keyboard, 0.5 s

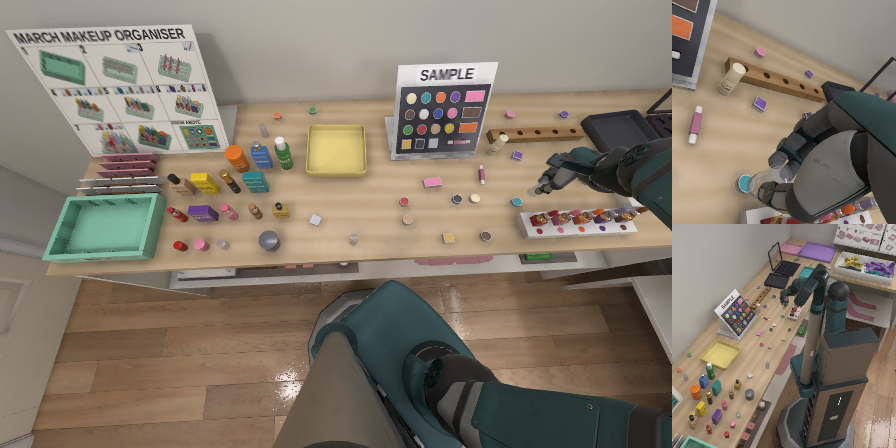R 461 458 271, -2 100 0, 60 1 80, 13, tips 15 33 124, 20 62 125, 4 60 125. Base. Head 52 69. Camera 606, 0 93 36, 100 0 0

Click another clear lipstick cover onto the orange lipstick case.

> d103 s17 e10 x13
